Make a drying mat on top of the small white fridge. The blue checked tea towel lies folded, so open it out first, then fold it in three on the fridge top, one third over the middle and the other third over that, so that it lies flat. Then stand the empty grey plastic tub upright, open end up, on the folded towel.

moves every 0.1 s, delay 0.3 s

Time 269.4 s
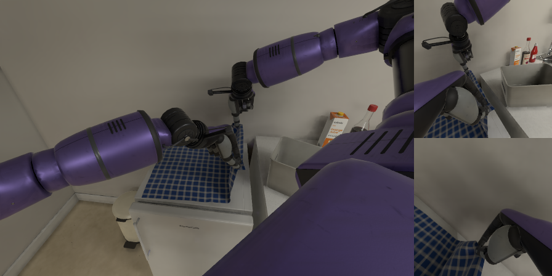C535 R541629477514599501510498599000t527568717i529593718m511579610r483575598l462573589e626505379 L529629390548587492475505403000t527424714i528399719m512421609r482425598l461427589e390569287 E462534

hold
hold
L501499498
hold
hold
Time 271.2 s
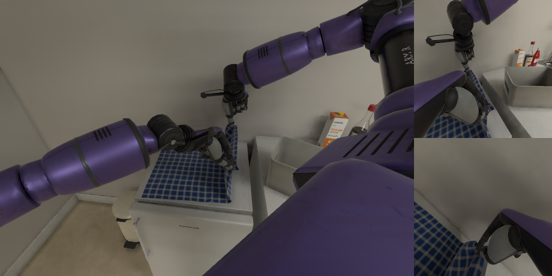C535 R532633477517598500507499600000t527568717i529593718m511579610r483575598l462573589e613503383 L521632392557581491478504402000t527424714i528399719m512421609r482425598l461427589e380579282 E462534

R486509501501498500500 L483510500498498494500
R484509500501498500500 L483511500498498494500
R485510500501498500500 L483513500498498495500e491514491
R485511501501498500500 L484513500498498495500e491507493
R487512502501498500500 L483513500499498495500
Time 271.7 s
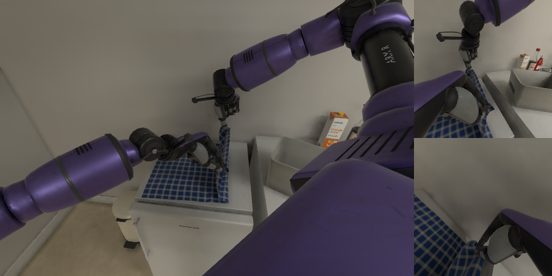C535 R524637478520598501504498600000t527568717i529593718m511579610r483575598l462573589e604503387 L512636393566575491482504402000t527424714i528399719m512421609r482425598l461427589e375587277 E462534

R486512501501498500500 L484513500499498495500
R486513500501498500500 L485515499498498496500
R486513501 L486515500498498496500
R488513501 L486514500499497495500
R488513501501499501500 L485516500499497495500
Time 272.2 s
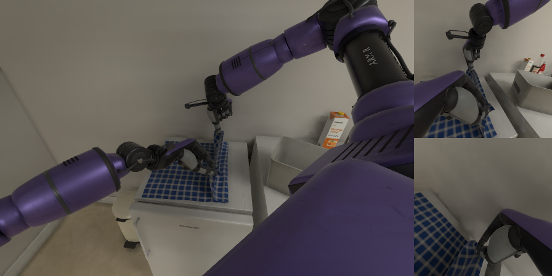C535 R515645479521598501501499600000t527568717i529593718m511579610r483575598l462573589e591505391 L502644395574567492486503401000t527424714i528399719m512421609r482425598l461427589e368595270 E462534

R487512501 L485516500499497496500
R487512501 L487514500498498496500
R488513500 L488514499498497496500
R488514500 L487515499499497495500
R488514500 L487517499499497496500e510531487
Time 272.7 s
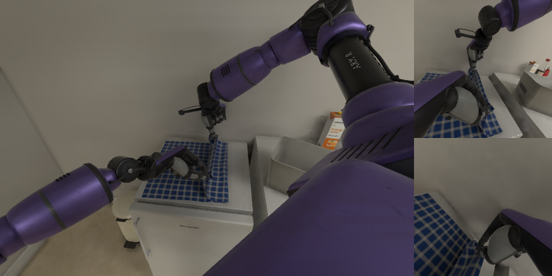C535 R507652481522598501499499600000t527568717i529593718m511579610r483575598l462573589e582509394 L495652396580560494491502400000t527424714i528399719m512421609r482425598l461427589e366605264 E462534

R489513500 L488517500499497497500
R489513500 L490516500499497498500
R490514500 L491516499
R491513501 L492514498500498500500
R493512500 L493512499
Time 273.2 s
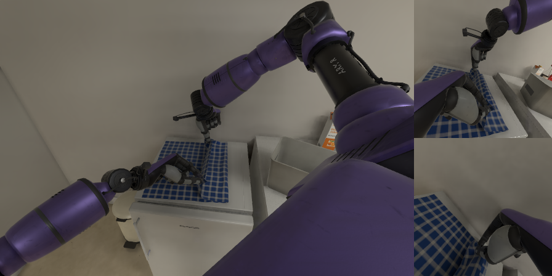C535 R501660481522598501500499600000t527568717i529593718m511579610r483575598l462573589e575513396 L489660396584554496495500400000t527424714i528399719m512421609r482425598l461427589e366615258 E462534

R497509499 L495509498
R498506499 L498506498500499500500
L499502498
hold
hold
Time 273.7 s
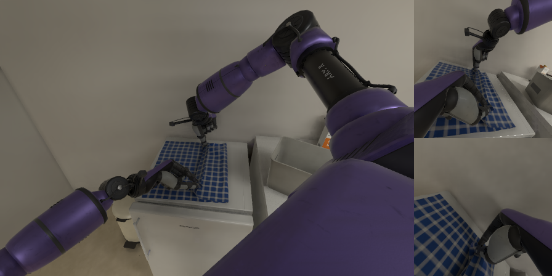C535 R496668482522598502499498600000t527568717i529593718m511579610r483575598l462573589e568518398 L484668397585553498497500400000t527424714i528399719m512421609r482425598l461427589e367621255 E462534

R502499499
hold
hold
hold
hold
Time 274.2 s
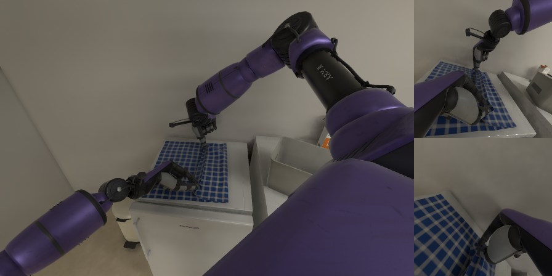C535 R496668482521598502499498600000t527568717i529593718m511579610r483575598l462573589e568518398 L483668397585553499498500400000t527424714i528399719m512421609r482425598l461427589e366621254 E462534

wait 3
R503496499 L503497498500500501500
R506494498 L505494498500501502500
R509491498 L509490498500501502500
R512489498 L511487498500501503500
R513486498 L514486497499502504500
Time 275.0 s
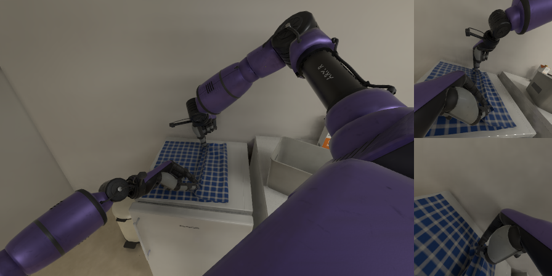C535 R496667482521598502499498600000t527568717i529593718m511579610r483575598l462573589e570518397 L484668397584554498498500400000t527424714i528399719m512421609r482425598l461427589e366620255 E462534

R515484498 L515485497500502505500
R516484498 L516485497500502505500
R517484497499501499500 L516484497500502504500
R516485497 L517484497500502504500
R516485497 L517484498500502504500
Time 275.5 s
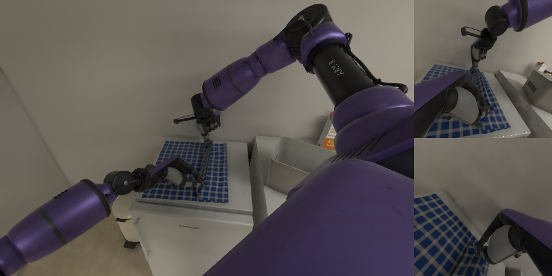C535 R502661481521598503499497600000t527568717i529593718m511579610r483575598l462573589e576514396 L490662396581558496495500400000t527424714i528399719m512421609r482425598l461427589e366613260 E462534

R517486497 L517484498500502504500
R517485498499501500500 L518485497501502504500
R517486498 L518485496501502504500
R517485499 L516485496501502504500
R518484498499501499500 L516482496501502503500
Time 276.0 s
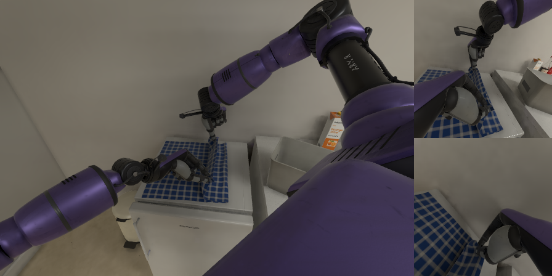C535 R510654480521598503499498600000t527568717i529593718m511579610r483575598l462573589e585510394 L499655395577563493491499400000t527424714i528399719m512421609r482425598l461427589e368604266 E462534

R518483498 L517482497501501503500
R517482498500501500500 L517482496501501504500
R517482498500501500500 L517482495501502504500
R518482498499502499500 L518482495501502503500
R519483498499502499500 L518483496501502503500
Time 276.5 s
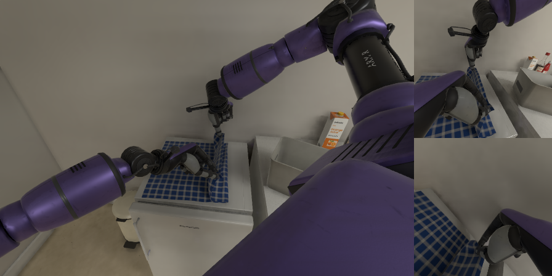C535 R519645479520598502501498600000t527568717i529593718m511579610r483575598l462573589e598506390 L508646394572569492488500401000t527424714i528399719m512421609r482425598l461427589e372594273 E462534

R519484498 L518485497501502503500
R519485498499501500500 L518485496502501503500
R519487499499502500500 L518486496502501503500
R519489498 L519488496502502503500
R519491497500501500500 L519491496501502503500
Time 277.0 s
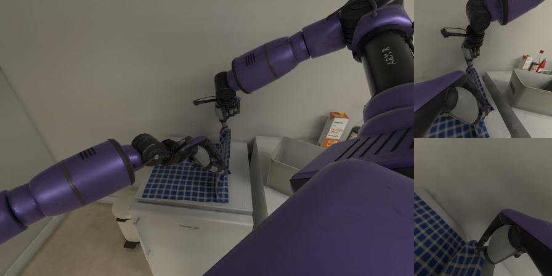C535 R527637478519598502503498600000t527568717i529593718m511579610r483575598l462573589e609504385 L516638393568573491485501401000t527424714i528399719m512421609r482425598l461427589e376586278 E462534

R520493497500501500500 L519494496501501503500
R521496497500502500500 L520497495502501504500
R522499497499502501500 L520500495502502504500
R525504497 L522504495502502504500
R527507497500501501500 L523508495502502504500
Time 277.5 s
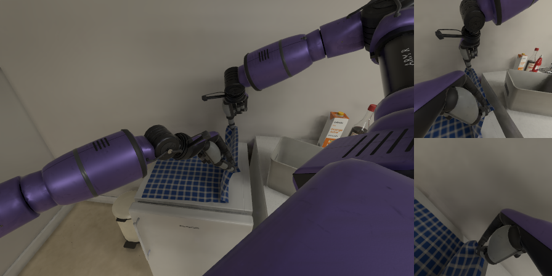C535 R536634477517599502505497600000t527568717i529593718m511579610r483575598l462573589e619505382 L526634392563577490482503402000t527424714i528399719m512421609r482425598l461427589e383580283 E462534

R522508497500501501500 L520508495502501503500
R515506496 L512507496502500502500
R507502498 L505503497
R503499499500501499500
hold
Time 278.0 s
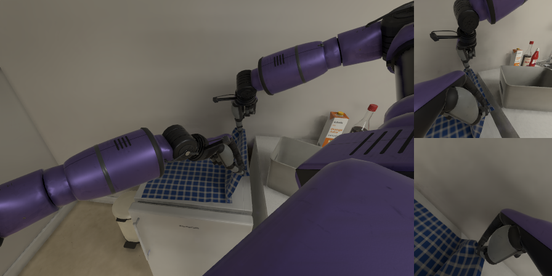C535 R546638476513599501507498600000t527568717i529593718m511579610r483575598l462573589e631511378 L535638390558581491479504402000t527424714i528399719m512421609r482425598l461427589e391578286 E462534

L501500498
hold
hold
R497500499 L495501499500500499500
R490501500500499499500 L488502499499500498500
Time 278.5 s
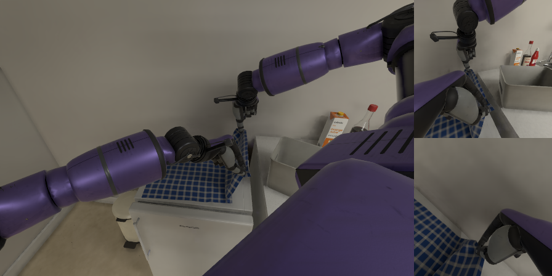C535 R547638476514599501507498600000t527568717i529593718m511579610r483575598l462573589e631511378 L536639391558581491479505402000t527424714i528399719m512421609r482425598l461427589e392579286 E462534

R482502501500499497500 L480504500498499496500
R478502502500499497500 L476504502497499495500
R478503501500498498500 L477505502497499495500
R482505501501498498500 L481505501498499495500
R484508500501498499500 L483509499498498496500
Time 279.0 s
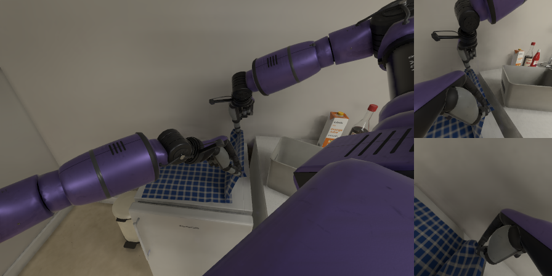C535 R540639476517598500506499600000t527568717i529593718m511579610r483575598l462573589e621507382 L529640391562578491480504402000t527424714i528399719m512421609r482425598l461427589e386582283 E462534

R484510500501498500500 L483512499498498497500
R484510501501498500500 L482513501498498497500
R484511501501498500500 L485514500498498497500
R485512500501498500500 L484513500499498497500
R485511500 L484513499499498496500
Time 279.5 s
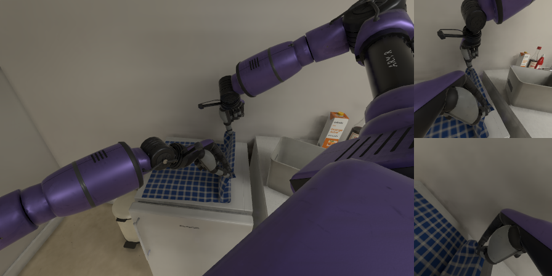C535 R531644477521598500504499600000t527568717i529593718m511579610r483575598l462573589e610506386 L520644393567573490483502401000t527424714i528399719m512421609r482425598l461427589e380588279 E462534

R485511500501499500500 L484513499498498496500
R485512501501499500500 L485513500498498496500
R486513501 L486513500498498496500
R487513501501499500500 L485514500499498496500
R487512501 L485514499499498496500
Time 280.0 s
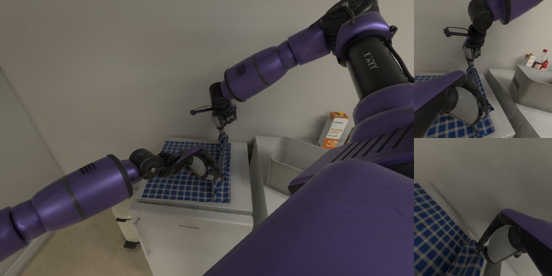C535 R521652478523597501502499600000t527568717i529593718m511579610r483575598l462573589e596508391 L510652394573567491487501401000t527424714i528399719m512421609r482425598l461427589e374598273 E462534

R486511501501499501500 L484513500499498496500
R487512500 L484514501499498496500
R488512501501499501500 L485514501499498496500
R487512501501498501500 L487514499500498496500
R487512501 L486513500500498497500
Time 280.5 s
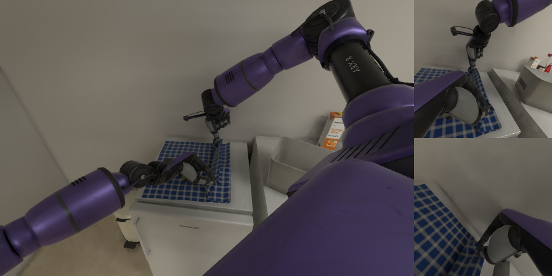C535 R514659479523597501501499600000t527568717i529593718m511579610r483575598l462573589e586512395 L502659395579561492491500400000t527424714i528399719m512421609r482425598l461427589e371607267 E462534

R486512500 L485514499500498497500
R485512500501499501500 L485512499499498497500
R485511501 L485512499499498498500
R485509501 L484510500500498498500
R485507501 L485509500
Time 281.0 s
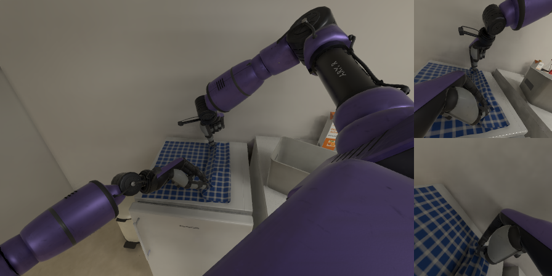C535 R506667480523597501499499600000t527568717i529593718m511579610r483575598l462573589e577517397 L494667396583556494493500400000t527424714i528399719m512421609r482425598l461427589e370616260 E462534

R487506500 L486508499500499499500
R490505500 L490505499
R494503500e476511502 L493504500
R496501499 L497501500
L499500498
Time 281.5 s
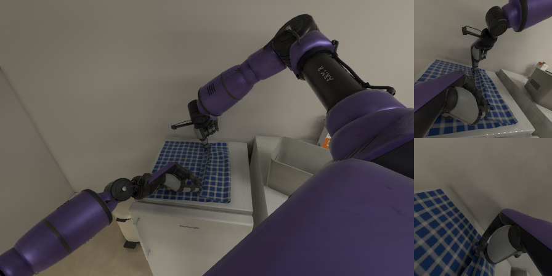C535 R498671481523597501499499600000t527568717i529593718m511579610r483575598l462573589e568520398 L486672396584553496496500400000t527424714i528399719m512421609r482425598l461427589e369622256 E462534

L500499498499499500500
hold
L501499499500500500500
hold
hold
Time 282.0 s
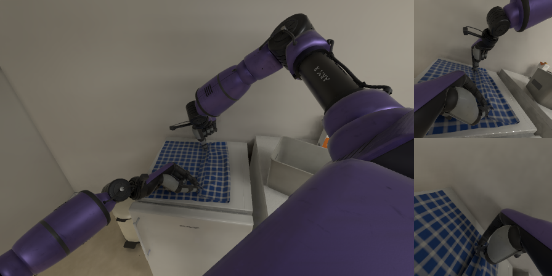C535 R497672481523597502499498600000t527568717i529593718m511579610r483575598l462573589e566520398 L485672397584553496496499400000t527424714i528399719m512421609r482425598l461427589e369622256 E462534

hold
hold
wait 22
R503497500 L503497498
R505495500 L506494498500500501500
R507492500 L509491498500500502500
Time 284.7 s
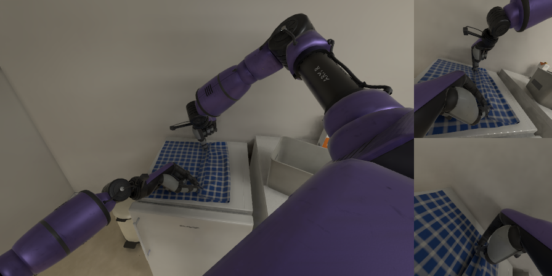C535 R497672481523597502499498600000t527568717i529593718m511579610r483575598l462573589e567520398 L485672397584554496496500400000t527424714i528399719m512421609r482425598l461427589e369622256 E462534

R509490500 L512488498500501503500
R511487500 L514486499500501504500
R514486500 L516484499500502505500
R515486499500501500500 L517483498500502505500
R515486498 L516484497501501505500
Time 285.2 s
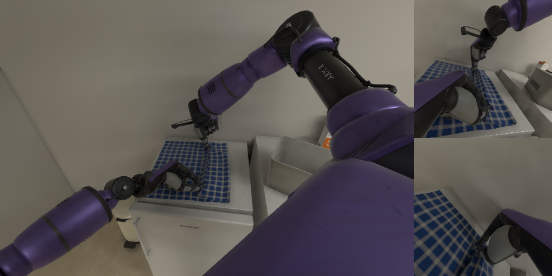C535 R500668481522597502498498600000t527568717i529593718m511579610r483575598l462573589e571517397 L490668396583556496495499400000t527424714i528399719m512421609r482425598l461427589e369617259 E462534

R514486498 L516485497501501504500
R515486499500501500500 L517485498500502504500
R515486500 L518485498500502504500
R516487500 L518484498501502504500
R516486499499501500500 L517485497501502504500
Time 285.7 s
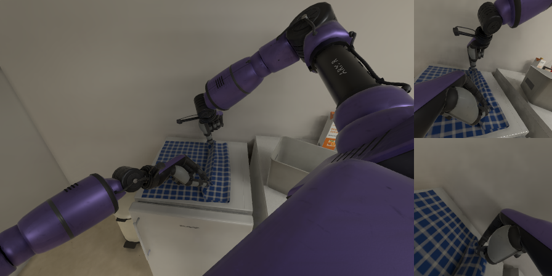C535 R507661481521598503499497600000t527568717i529593718m511579610r483575598l462573589e580513396 L498661396578562494492499400000t527424714i528399719m512421609r482425598l461427589e370607266 E462534

R515485498 L517485497501501504500
R517485498 L516485497501501504500
R517485499 L516483497501502503500
R516484499499501500500 L516483498501502503500
R516482499499502500500 L517483498501502503500
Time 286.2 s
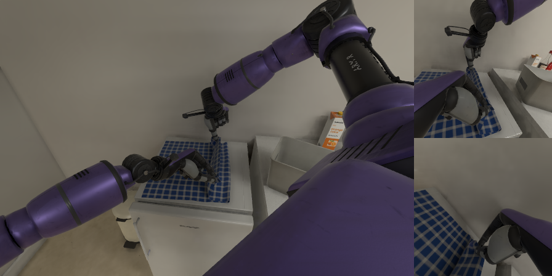C535 R514654481520598502500497600000t527568717i529593718m511579610r483575598l462573589e589509393 L506654396573567492490500401000t527424714i528399719m512421609r482425598l461427589e373598272 E462534

R518482498 L517482498501502503500
R518482498500502500500 L517482497501502504500
R519483497 L516482497502501504500
R519484497 L517483497502501503500
R519485498499501500500 L518485497501502502500
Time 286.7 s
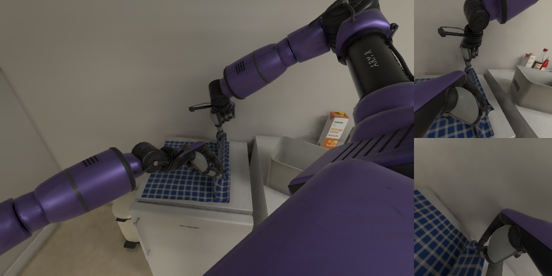C535 R522646480519598502502497600000t527568717i529593718m511579610r483575598l462573589e600506389 L514646395569572490486501401000t527424714i528399719m512421609r482425598l461427589e377590277 E462534

R518486499499502500500 L518487497501502502500
R519489499499502500500 L518489497502502502500
R519490498 L517491496502501502500
R520493498499502500500 L517494496502501502500
R520496498 L520496496502502502500
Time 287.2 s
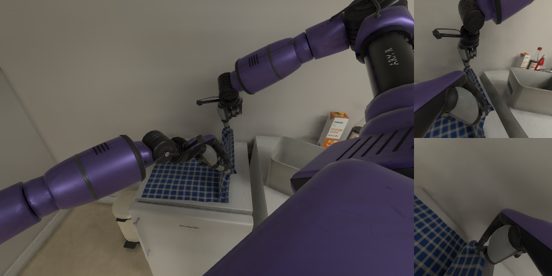C535 R529639479517598502504497600000t527568717i529593718m511579610r483575598l462573589e609504386 L522639395566575490483502402000t527424714i528399719m512421609r482425598l461427589e382584281 E462534

R524500497500501500500 L522500497
R526502497500501501500 L523502497501501502500
R527504497 L524504495502501502500
R525504497500501501500 L522504495502501501500
R516502498 L513504497
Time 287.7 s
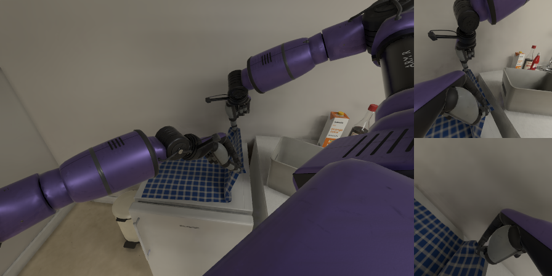C535 R541638478515599502506498600000t527568717i529593718m511579610r483575598l462573589e623507381 L533638394562578489479503402000t528424714i528399719m512421609r482425598l461427589e391581285 E462534

R507500499
R501498499499501498500
hold
hold
hold
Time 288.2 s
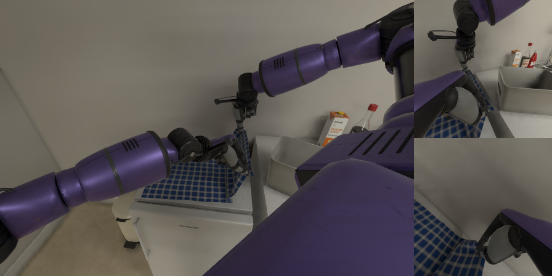C535 R547640478514599501507498600000t527568717i529593718m511579610r483575598l462573589e629510379 L539640393561578490478504403000t528424714i528399719m512421609r482425598l461427589e395581287 E462534

hold
hold
R506501498500500501500 L505502498
R509505498 L508506498501501501500
R503509499500500499500 L502510498500500500500
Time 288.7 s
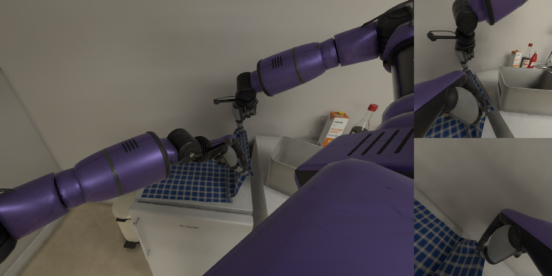C535 R547640478515599501507498600000t527568717i529593718m511579610r483575598l462573589e628510379 L539640393561578490478505403000t528424714i528399719m512421609r482425598l461427589e395581287 E462534

R491510500500499497500 L490511500499498499500
R481509500500498496500 L480511500498498498500
R480508499 L479509499
R484509500501499498500 L485509499499499499500
R485510501501498498500 L487510499499498500500
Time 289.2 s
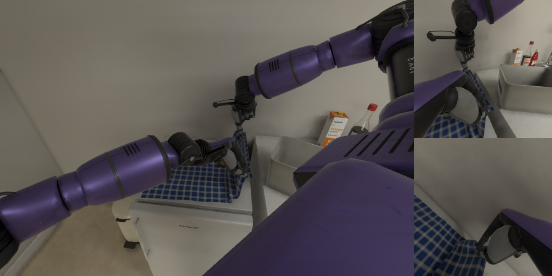C535 R545645478518598500506499600000t527568717i529593718m511579610r483575598l462573589e623510382 L537645394562578490479504402000t528424714i528399719m512421609r482425598l461427589e394584286 E462534

R483510501 L485511499
R482510500501498499500 L482511499499499500500
R484509500501498499500 L482510499498499500500
R486510500 L485510499
R485510500501499499500 L485511500499499500500
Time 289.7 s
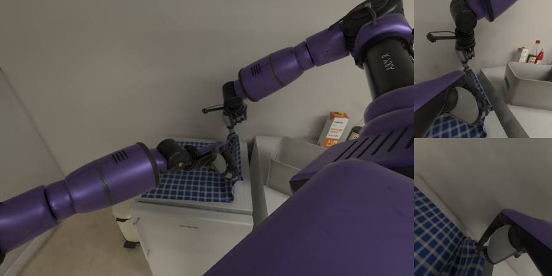C535 R535651479522597500503499600000t527568717i529593718m511579610r483575598l462573589e608509388 L528650394563577491482503402000t527424714i528399719m512421609r482425598l461427589e388588282 E462534

R484510500501499499500 L484511499499499499500
R484510500501499499500 L485512499498499499500
R485511500501499499500 L486513499498499499500
R486511500501499499500 L487513499499499499500
R486511500501499499500 L485513499
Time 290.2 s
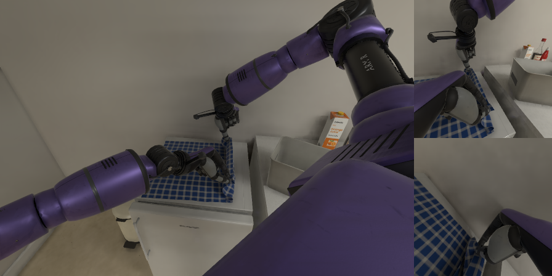C535 R527657479526597500502499600000t527568717i529593718m511579610r483575598l462573589e596510392 L519656395565575490484501401000t527424714i528399719m512421609r482425598l461427589e383592279 E462534

R485511500501499499500 L484512498499498500500
R486510500501499499500 L484511498499498499500
R485511499501498499500 L484511498500498499500
R485510500501498499500 L484512499
R483509500 L484511499499499500500
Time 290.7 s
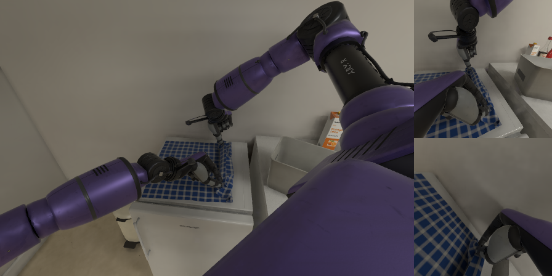C535 R519664480529596500501499600000t527568717i529593718m511579610r483575598l462573589e583514395 L511664395567574491486500401000t527424714i528399719m512421609r482425598l461427589e378597275 E462534

R484509500501499499500 L483511499499499500500
R484510501 L484509499500498500500
R484510501 L484509499500498500500
R485507501 L485507500
R488505500e471512503 L488506499499499500500
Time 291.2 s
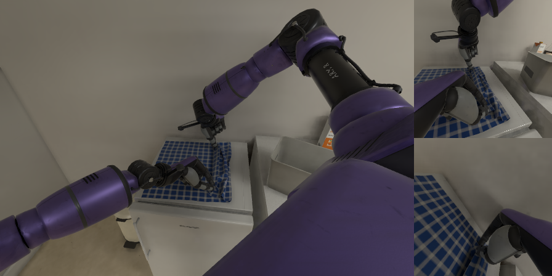C535 R511669481532595501499499600000t527568717i529593718m511579610r483575598l462573589e573517397 L502669396568573492488500401000t527424714i528399719m512421609r482425598l461427589e375600272 E462534

R491502500 L492504499
R494500499e479509501 L494502498
R498500499501499501500 L496502498
hold
hold
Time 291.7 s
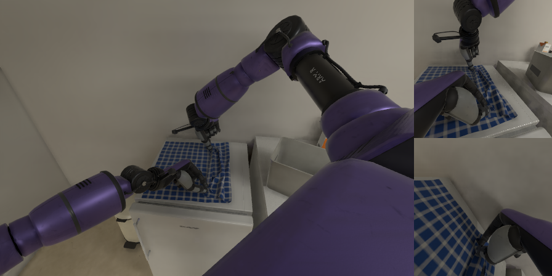C535 R503674482532595501499499600000t527568717i529593718m511579610r483575598l462573589e563520398 L495674397568573493491499400000t527424714i528399719m512421609r482425598l461427589e372603269 E462534

hold
hold
R501499499
hold
L502498498
R503496499 L503496498
